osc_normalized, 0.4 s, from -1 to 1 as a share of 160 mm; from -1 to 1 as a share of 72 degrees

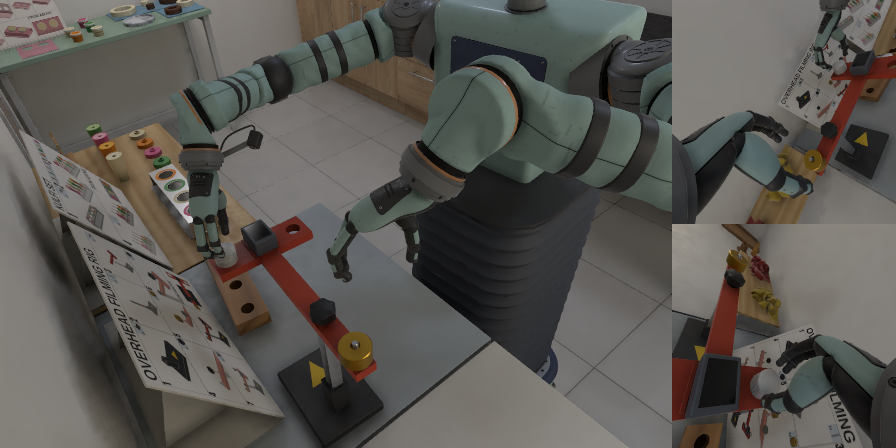R 609 -118 277, 0 2 -100, 71 71 1, 40, tips 12 11 105, 20 64 105, 5 64 106. L 539 171 383, 0 0 -100, -88 48 0, 64, tips 13 -1 104, 20 -78 106, 5 -78 105. Base. Camera 796 450 761, -45 -62 -64, -76 65 -9

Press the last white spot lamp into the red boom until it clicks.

[-0.048, -0.357, 0.062, -0.001, -0.001, -0.055, -0.40, -0.001, -0.008, 0.001, 0.000, 0.022, 0.000, 0.000, 0.022, -0.003, 0.001, 0.003, -0.001, 0.000, 0.000, 0.000, -0.60, 0.000, 0.000, 0.000, 0.000, 0.000, 0.000, 0.000, 0.000, 0.000, 0.000, 0.000, 0.000]
